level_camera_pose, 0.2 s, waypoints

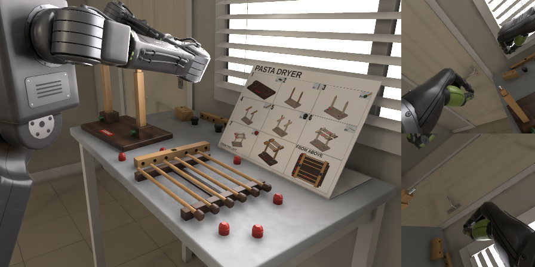R -211 96 1232, 32 80 50, -3 -52 85, 0, tips 13 41 125, 17 51 126, 7 44 65, -10 42 59, -22 40 53. L -427 64 1276, 30 91 29, -66 42 -63, 0, tips 16 -44 124, 21 -52 126, 6 -45 63, -10 -43 56, -22 -42 51. Base. Camera 401, 0 33 95, 100 0 0
R447524558532580550497448585000t500500500i500500500m500500500r500500500l500500500 L393516569530591529434542437000t500500500i500500500m500500500r500500500l500500500 B500500500

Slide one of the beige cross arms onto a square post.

R449522560532581549500448585000t504514495i502488495m500499505r500498505l500499504 Lt501483493i498516492l501501500
